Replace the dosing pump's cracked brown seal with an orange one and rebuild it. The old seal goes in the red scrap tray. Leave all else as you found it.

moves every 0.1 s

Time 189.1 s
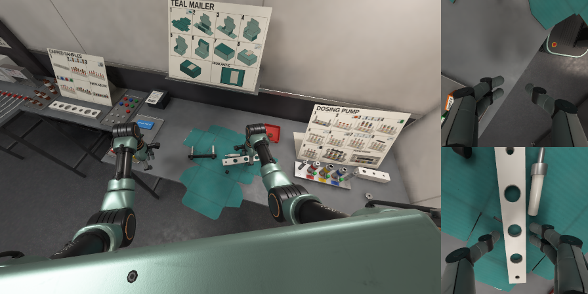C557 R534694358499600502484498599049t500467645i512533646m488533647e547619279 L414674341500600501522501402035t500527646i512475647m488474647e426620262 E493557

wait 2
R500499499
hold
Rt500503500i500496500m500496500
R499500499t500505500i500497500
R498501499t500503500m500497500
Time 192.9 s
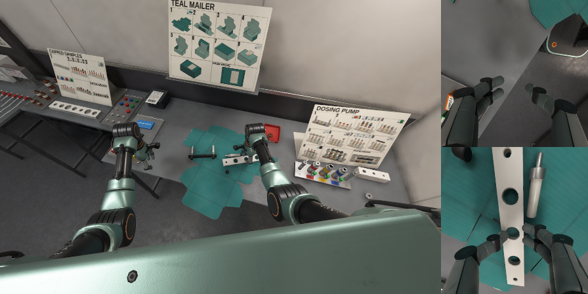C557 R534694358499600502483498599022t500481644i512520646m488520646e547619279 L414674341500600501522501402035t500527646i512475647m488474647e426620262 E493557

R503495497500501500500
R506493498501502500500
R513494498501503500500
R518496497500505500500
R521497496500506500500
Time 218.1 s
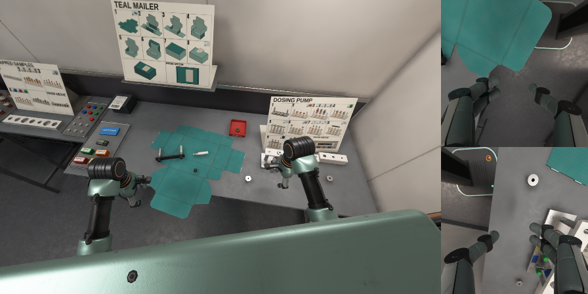C557 R560666319500600500488500599050t500465645i512533647m488533647e573626244 L417666300500600501512501401047t500532646i512469647m488469646e415626222 E493557

B481439461
B480436459
L500499498 B480435459
L502498498 B481438461
B481439462
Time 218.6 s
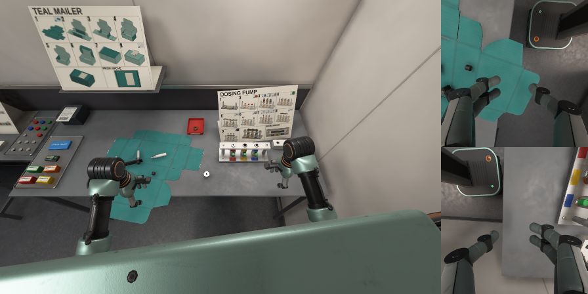C557 R559666319500600500488500599050t500465645i512533647m488533647e572626244 L416665300500600501512501401047t500532646i512469647m488469646e414626222 E493557

B483445465
B485452469
B487459473
B490467479
B493476485
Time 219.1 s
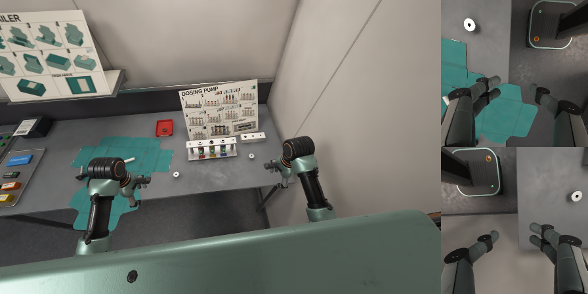C557 R559666319500600500488500599050t500465645i512533647m488533647e573626244 L416665300500600501512501401047t500532646i512469647m488469646e416626223 E493557

B496486491
hold
hold
R491501508 L501504506 B500500500
R487506519 L507507514
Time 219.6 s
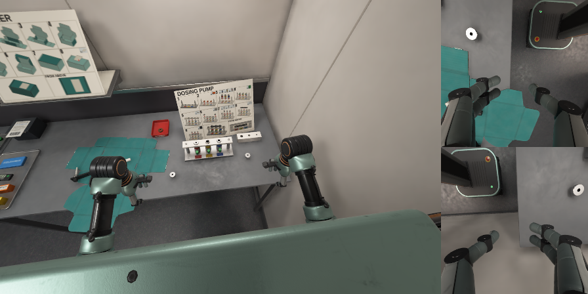C557 R558667322500600500488500599050t500465645i512533647m488533647e575627245 L418667303500600501512501401047t500532646i512469647m488469646e421626225 E493557

R484511530 L514510523
R480515539 L517514531
R476517544 L517517535
R472517545 L516518537
R471516545 L516518535
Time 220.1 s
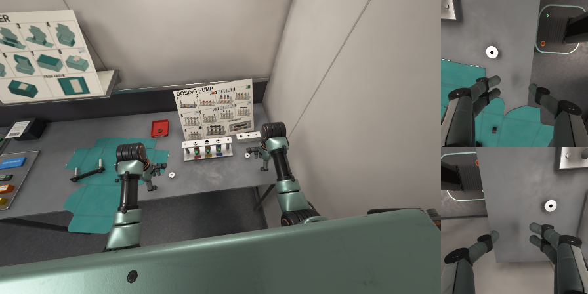C557 R544676344500600499488501599050t500465645i512533647m488533647e556626263 L426676320500600500512500401047t500532646i512469647m488469646e434627240 E493557

R473516545501499500500 L516517532
R478514539 L515514525
R482511532 L513510520
R488508521 L509507515
R493505512 L507505510
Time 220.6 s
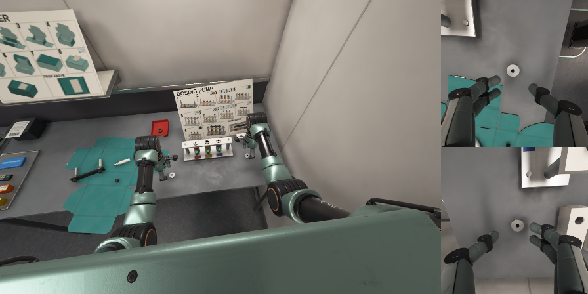C557 R535683362500600499487501599050t500466645i512533647m488533647e547617282 L432683332500600500512500401047t500532646i512469647m488469646e441624253 E493557

R495501505 L504503504
R497499501 L501501501
L500500500
hold
L500499499500500499500
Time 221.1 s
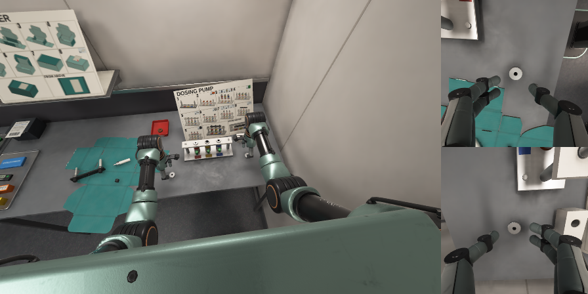C557 R533683363500600500487500599050t500466645i512533647m488533647e546616284 L433684334500600501512501401047t500532646i512469647m488469646e442624255 E493557

R500499499
hold
R500500499t500504501i500496500m500496500 L501499499t500497500i500503500m500503500
R502505499 L503504498t500494499i500504500m500504500
R504511499t500501500i500499500m500499500 L505510496500499501500t500498500i500502500m500502500
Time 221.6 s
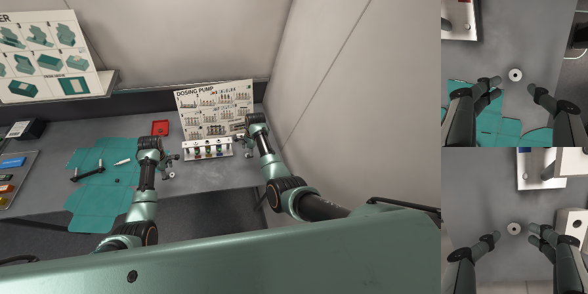C557 R534685363500600500487500599044t500469646i512530647m488530647e546616284 L434685334501600501512500401040t500529645i512471647m488471646e442624255 E493557

R505517499t500506499i500495499m500495499 L506517496t500493498i500505499m500505499
R504521499t500501500i500499500m500499500 L506521497t500501500i500499500m500500501
R502518498t500507499i500495499m500495499 L504519499i500499500
R501513498t500499500i500501500m500500501 L501514499m500498501
R500507499i500501500 L499507499
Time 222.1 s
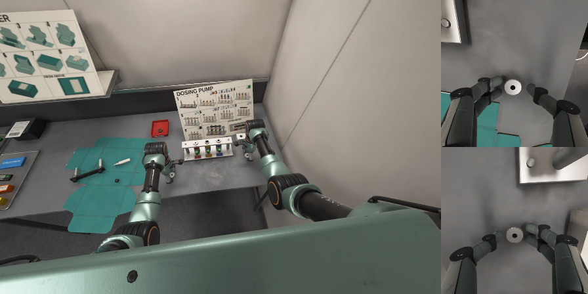C557 R535694363500600500487500599038t500472645i512527646m488527647e547615286 L436695333500600500513500401040t500529645i512472646m488472647e443624254 E493557

R500503499m500501500
L500500499
hold
hold
hold
R500499498t500504500i500496500m500496500 L501500499t500495500i500505500m500506499
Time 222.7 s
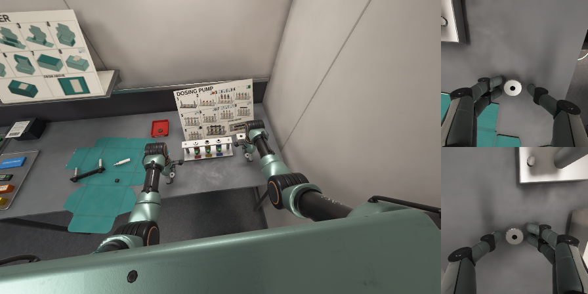C557 R535695363500600500487500599040t500471645i512528646m488528646e547615286 L435695333500600500513500401041t500529645i512472646m488471647e443624255 E493557

R501500497 L501500499501500500500
R501500497t500504500i500496500m500496500 L501500499i500505500m500506500
Rt500504500i500496500m500496500 Lt500496500i500505500m500505500
R500499498t500504500i500496500m500496500 Lt500496500i500505500m500505500
Rt500504500i500496500m500496500 Lt500496500i500505500m500505500
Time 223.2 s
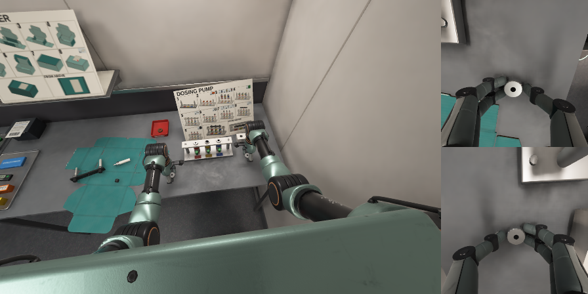C557 R535695362500600500487500599028t500477645i512522646m488522646e547616286 L436695333500600501513501401025t500522645i512479647m488480647e443624254 E493557

Rt500504500i500496500m500496500 Lt500496500i500505500m500505500
Rt500504500i500496500m500496500 Lt500501500i500502500m500502500
Rt500499500i500496500m500501500 Lt500494498i500505498m500505498
Ri500499500m500501500 Lt500486495i500510496m500510496
Rt500507498i500496499m500494499 Lt500480492i500514495m500514495
